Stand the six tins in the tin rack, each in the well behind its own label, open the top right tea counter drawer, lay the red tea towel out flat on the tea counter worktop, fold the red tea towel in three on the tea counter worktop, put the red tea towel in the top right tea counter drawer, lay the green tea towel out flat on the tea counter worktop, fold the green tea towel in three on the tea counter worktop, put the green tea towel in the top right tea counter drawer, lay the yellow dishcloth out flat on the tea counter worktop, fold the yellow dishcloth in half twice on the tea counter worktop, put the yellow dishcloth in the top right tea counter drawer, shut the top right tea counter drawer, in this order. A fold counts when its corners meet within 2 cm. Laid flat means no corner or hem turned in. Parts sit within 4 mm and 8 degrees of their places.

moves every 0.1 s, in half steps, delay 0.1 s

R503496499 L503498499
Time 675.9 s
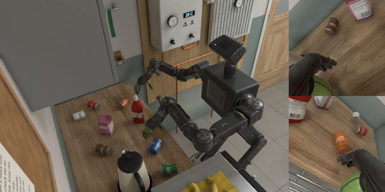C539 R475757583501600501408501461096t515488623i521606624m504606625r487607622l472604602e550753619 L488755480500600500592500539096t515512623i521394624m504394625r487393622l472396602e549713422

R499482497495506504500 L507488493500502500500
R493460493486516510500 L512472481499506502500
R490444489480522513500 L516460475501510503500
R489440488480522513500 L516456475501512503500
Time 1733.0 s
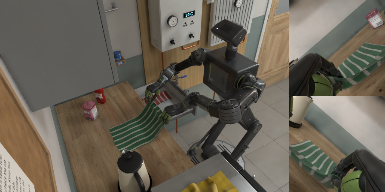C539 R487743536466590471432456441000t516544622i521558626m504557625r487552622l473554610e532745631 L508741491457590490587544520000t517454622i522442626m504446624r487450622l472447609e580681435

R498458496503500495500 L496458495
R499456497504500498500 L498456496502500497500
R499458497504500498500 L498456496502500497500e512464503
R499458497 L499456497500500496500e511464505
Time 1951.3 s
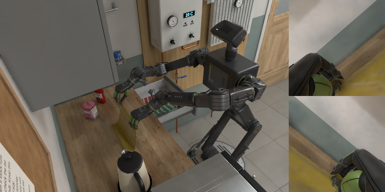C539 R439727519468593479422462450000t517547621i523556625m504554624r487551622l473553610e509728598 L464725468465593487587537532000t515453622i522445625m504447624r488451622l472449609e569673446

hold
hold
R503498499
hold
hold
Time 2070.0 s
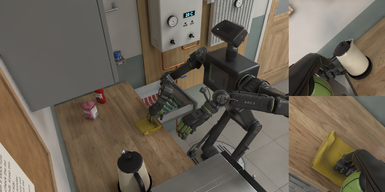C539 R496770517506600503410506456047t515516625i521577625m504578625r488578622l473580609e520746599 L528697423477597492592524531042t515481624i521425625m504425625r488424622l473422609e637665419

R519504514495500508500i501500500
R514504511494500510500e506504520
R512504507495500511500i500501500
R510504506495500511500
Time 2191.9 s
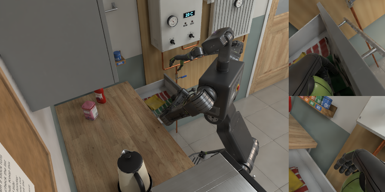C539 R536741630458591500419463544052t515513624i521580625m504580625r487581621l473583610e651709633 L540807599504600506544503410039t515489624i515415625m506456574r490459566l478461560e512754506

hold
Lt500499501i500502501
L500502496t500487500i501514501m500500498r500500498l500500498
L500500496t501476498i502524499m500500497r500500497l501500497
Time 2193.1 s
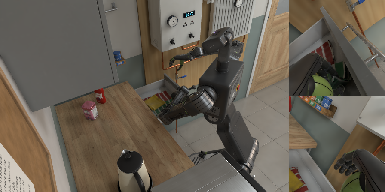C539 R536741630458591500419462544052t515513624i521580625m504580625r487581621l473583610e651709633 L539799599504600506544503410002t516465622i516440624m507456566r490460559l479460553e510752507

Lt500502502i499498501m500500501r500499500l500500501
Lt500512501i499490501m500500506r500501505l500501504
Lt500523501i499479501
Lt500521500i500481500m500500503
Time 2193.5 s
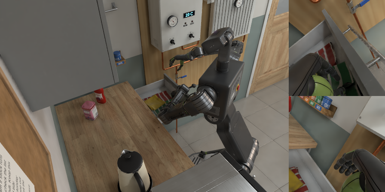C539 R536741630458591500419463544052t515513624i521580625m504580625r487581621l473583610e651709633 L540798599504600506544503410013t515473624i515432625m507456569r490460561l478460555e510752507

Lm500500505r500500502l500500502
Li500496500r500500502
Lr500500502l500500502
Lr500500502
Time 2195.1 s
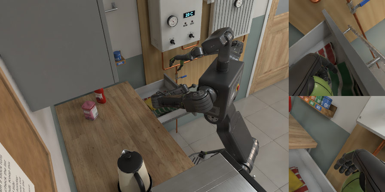C539 R536741630458591500419463544052t515513624i521580625m504580625r487581621l473583610e651709633 L540798599504600505544503410039t515490624i515416625m507456575r490460566l479461559e499729518

hold
L497498505509500496500
L492500514520502491500
L489502514525502490500e491518473
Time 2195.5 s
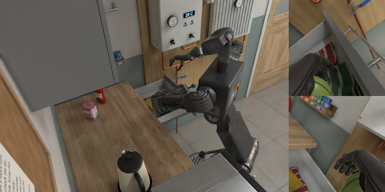C539 R536741630458591500419462544052t515513624i521580625m504580625r487581621l473583610e651709633 L539798600506599510544506411039t515490624i515416625m507456575r490460566l479461559e499731516

L487502513522502490500
L493500507515500495500
L497498501506500499500
hold
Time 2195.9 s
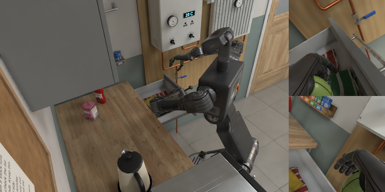C539 R536741630458591500419463544052t515513624i521580625m504580625r487581621l473583610e651709633 L537798604511597523544516412039t515490624i515416625m507456575r490460566l479461559e498733512

L501498498
L501498498498500499500
L504496498493502493500
L507494497484504488500
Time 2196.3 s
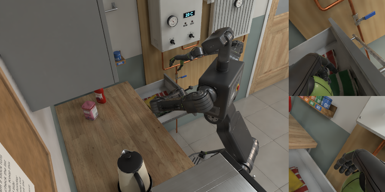C539 R536741630458591500419463544052t515513624i521580625m504580625r487581621l473583610e651709633 L537798604512597521544514411039t515490624i515416625m507456575r490460566l479461559e497732512

L508494495479506485500
L508494495479508485500
L507494497479508485500
L506498499479506485500
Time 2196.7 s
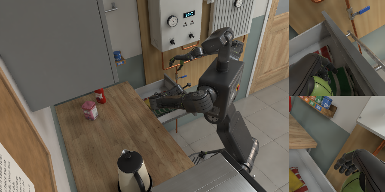C539 R536741630458591500419462544052t515513624i521580625m504580625r487581621l473583610e651709633 L540798603524597506540496408039t515490624i515416625m507456575r490460566l479461559e497726516

L506502499479506485500
L504506498478506486500e514504516
L504512498476508485500e521522511
L504516498479508485500e524528510
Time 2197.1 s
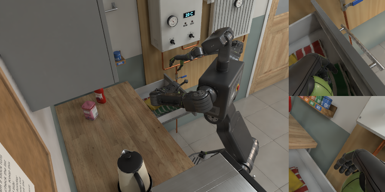C539 R536741630458591500419463544052t515513624i521580625m504580625r487581621l473583610e651709633 L541799602534593489534476409039t515490624i515416625m507456575r490460566l479461559e499726520

L503508499487504490500e517518506
L502502497
hold
hold
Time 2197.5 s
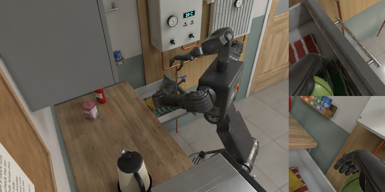C539 R536741630458591500419463544052t515513624i521580625m504580625r487581621l473583610e651709633 L542801602539590480530467410039t515490624i515416625m507456575r490460566l479461559e501729520

hold
L499500497
L501504498e508514498
L501508498e510522495
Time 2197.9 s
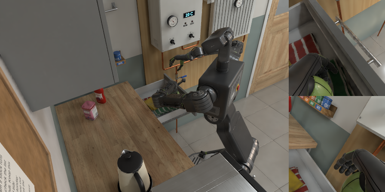C539 R536741630458591500419462544052t515513624i521580625m504580625r487581621l473583610e651709633 L541801602539590480530467410039t515490624i515416625m507456575r490460566l479461559e502730520

L499508497e509520496
L499506497e508516498
L502504497e508516498
L502502497e509516496
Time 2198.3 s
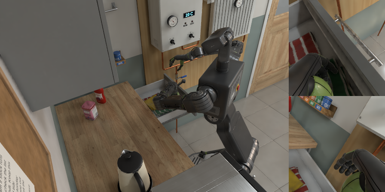C539 R536741630458591500419463544052t515513624i521580625m504580625r487581621l473583610e651709633 L541803602539590480530467410039t515490624i515416625m507456575r490460566l479461559e503734519

L499502497e508514495
L501502498e508514498
L502504497e508514498
L502504497e509514496
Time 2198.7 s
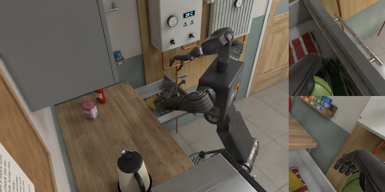C539 R536741630458591500419463544052t515513624i521580625m504580625r487581621l473583610e651709633 L541804602539590481530468410038t515490624i515417625m507456575r490460566l479461559e505737518

L501498498e502498504
hold
L502498497
L500498496
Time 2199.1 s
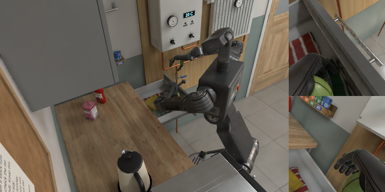C539 R536741630458591500419463544052t515513624i521580625m504580625r487581621l473583610e651709633 L541804602539590481530468410038t515490624i515417625m507456575r490460566l479461559e505737518

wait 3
L500500496
L499502497
L498502499
L494500499
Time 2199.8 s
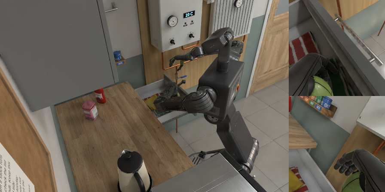C539 R536741630458591500419462544052t515513624i521580625m504580625r487581621l473583610e651709633 L541804602539590481530468410038t515490624i515417625m507456575r490460566l479461559e505737518

L491500499
L490500501i499498500
L490500501i499497500
L490500501
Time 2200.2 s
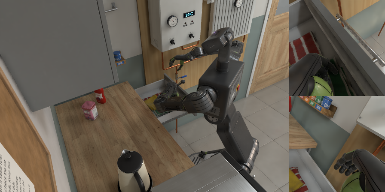C539 R536741630458591500419463544052t515513624i521580625m504580625r487581621l473583610e651709633 L540804603539590481530468410038t515490624i515418625m507456575r490460566l479461559e505736518

L490500501
L491500499i499496500
L494500499
hold
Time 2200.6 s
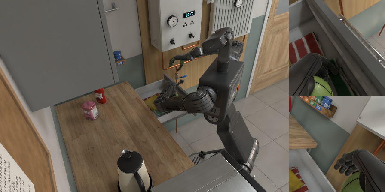C539 R536741630458591500419462544052t515513624i521580625m504580625r487581621l473583610e651709633 L538804603539590481530468410038t515490624i515418625m507456575r490460566l479461559e504736518

Li499495499
hold
L501498498500500500500i499495500
L501494498
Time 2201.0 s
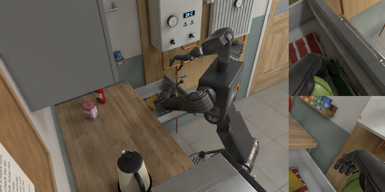C539 R536741630458591500419462544052t515513624i521580625m504580625r487581621l473583610e651709633 L538804603539590481530468410039t515490624i515417625m507456575r490460566l479461559e504736518

L499490497
L499486497
L501482498i500499500
L506480501i501503500
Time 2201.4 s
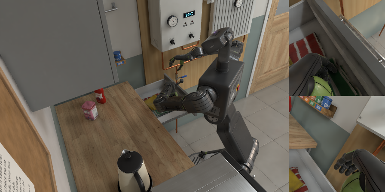C539 R536741630458591500419463544052t515513624i521580625m504580625r487581621l473583610e651709633 L537802603539590481530468410040t515490624i514413625m507456575r490460566l479461559e504735518

L514482504
L522486507
L525492506i500501500
L517496503i500501500
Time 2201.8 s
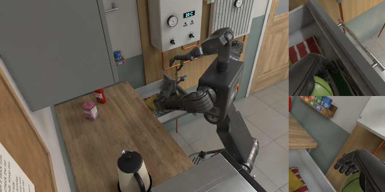C539 R536741630458591500419462544052t515513624i521580625m504580625r487581621l473583610e651709633 L541799605539590481530468410039t515490624i515416625m507456575r490460566l479461559e505735520

hold
hold
hold
L484478476503500507500
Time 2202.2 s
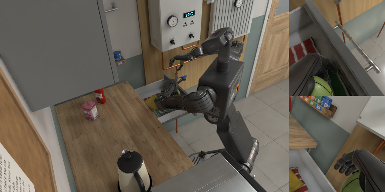C539 R536741630458591500419463544052t515513624i521580625m504580625r487581621l473583610e651709633 L542799605539590481530467410039t515490624i515417625m507456575r490460566l479461559e505735520

L468462457503500514500
L455470448504500517500
R500498496 L450488448504500517500e458482457
L446498447502500515500
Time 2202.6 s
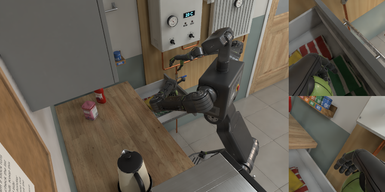C539 R536741630458591500419462544052t515513624i521580625m504580625r487581621l473583610e651709633 L533794596529594484533474409039t515490624i515417625m507456575r490460566l479461559e496731511

L441500447501500517500
L438502447501500517500
L439502450502500515500
L441504451503500514500
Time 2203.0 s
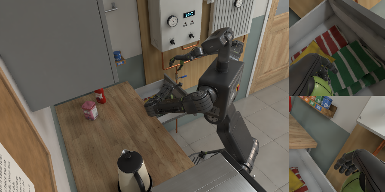C539 R536741630458591500419462544052t515513624i521580625m504580625r487581621l473583610e651709633 L519795585517597485537480409039t515490624i515417625m507456575r490460566l479461559e489729500

L441508454501500513500e476486455
L442522457
L448532463
L469526474
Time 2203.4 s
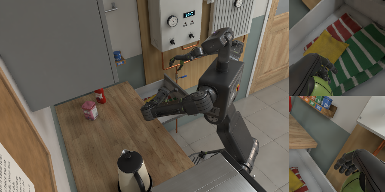C539 R536741630458591500419462544052t515513624i521580625m504580625r487581621l473583610e651709633 L507800576512598486538482409039t515490624i515417625m507456575r490460566l479461559e485728490

hold
L501498498
hold
hold
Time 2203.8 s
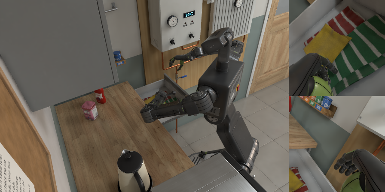C539 R536741630458591500419462544052t515513624i521580625m504580625r487581621l473583610e652709633 L505801575512598486538482409039t515490624i515417625m507456575r490460566l479461559e485729489

hold
L498500499
L499504502
L501508503
L498508503
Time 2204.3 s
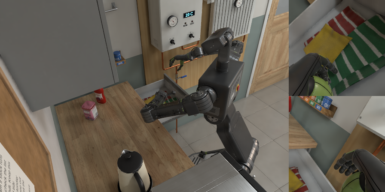C539 R536741630458591500419463544052t515513624i521580625m504580625r487581621l473583610e651709633 L505802576512598486538482409039t515490624i515417625m507456575r490460566l479461559e485729490

L496508502
L500506500
L501504498
L499502497
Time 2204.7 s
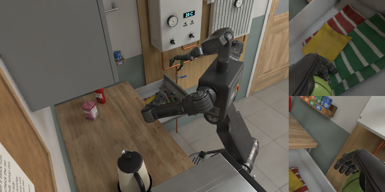C539 R536741630458591500419463544052t515513624i521580625m504580625r487581621l473583610e651709633 L505804577512598486538482409039t515490624i515417625m507456575r490460566l479461559e486730491

L499502497
L501502498
L501502498
L501502498
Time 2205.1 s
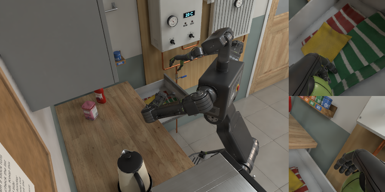C539 R536741630458591500419463544052t515513624i521580625m504580625r487581621l473583610e651709633 L505805577512598486538482409039t515490624i515417625m507456575r490460566l479461559e486730491

L501504498
hold
L501498498
L500498496
Li500499500
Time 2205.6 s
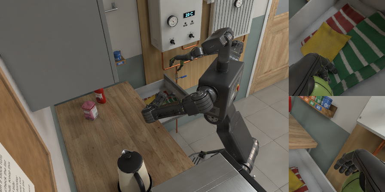C539 R536741630458591500419463544052t515513624i521580625m504580625r487581621l473583610e651709633 L505805577512598486538482409038t515490624i515417625m507456575r490460566l479461559e486731491

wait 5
L501502498
L498502496
L494500494
L493500493
L491500492500500500500
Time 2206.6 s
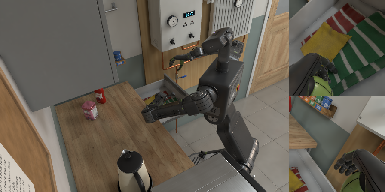C539 R536741630458591500419462544052t515513624i521580625m504580625r487581621l473583610e651709633 L504805576512598486537483409038t515490624i515417625m507456575r490460566l479461559e486731490

L491502492
L491500492i499499501
L491500492
L491502492
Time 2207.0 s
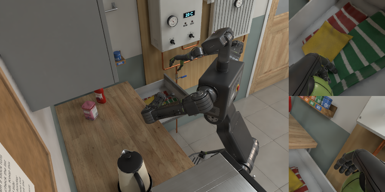C539 R536741630458591500419462544052t515513624i521580625m504580625r487581621l473583610e651709633 L502805576511598486537483409038t515490624i515417626m507456575r490460566l479461559e485730489

L491502492
L489502491
hold
L496500495i500499499
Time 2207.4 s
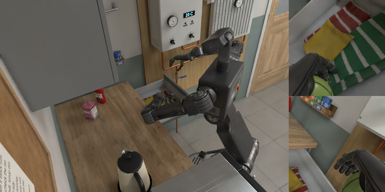C539 R536741630458591500419462544052t515513624i521580625m504580625r487581621l473583610e651709633 L501805575511598487537483409038t515490624i515417626m507456575r490460566l479461559e485730488

hold
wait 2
L499500497i499499500
L501496498500500500500
L499492497
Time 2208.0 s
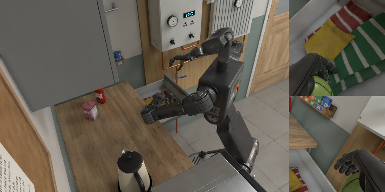C539 R536741630458591500419462544052t515513624i521580625m504580625r487581621l473583610e651709633 L500805575512598486537483409039t515490624i515416625m507456575r490460566l479461559e485730488

L499488497
L501482498
L504478500i501501500
L514476504
